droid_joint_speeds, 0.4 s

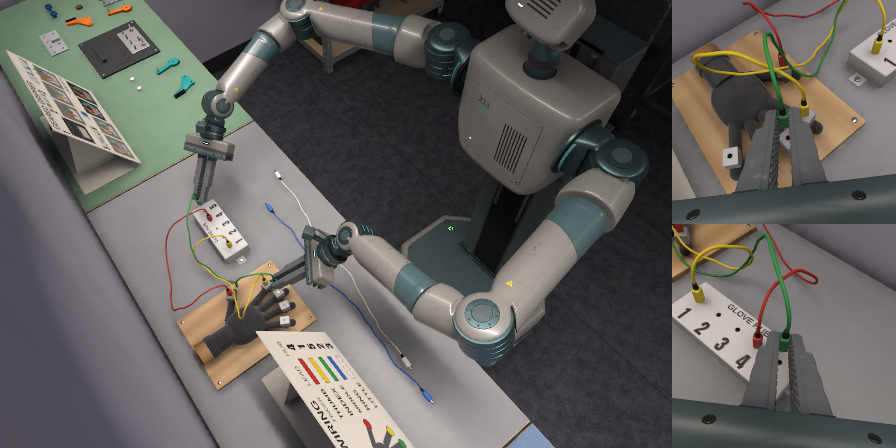R joints 80 70 -96 84 -63 29 -38, 732 -476 898, 64 41 -65, 54 -84 0, 11. L joints 87 14 -104 102 -146 57 79, 700 -116 911, 64 -39 -66, -53 -85 -1, 11. Torso joints 683. Camera 867 437 2032, -28 -45 -85, -80 59 -5

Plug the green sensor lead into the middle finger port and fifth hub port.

[0.02, -0.01, -0.06, -0.01, 0.05, -0.03, -0.04, 1.00, -0.02, 0.00, 0.00, 0.00, -0.03, -0.01, 0.02, 1.00, 0.000]
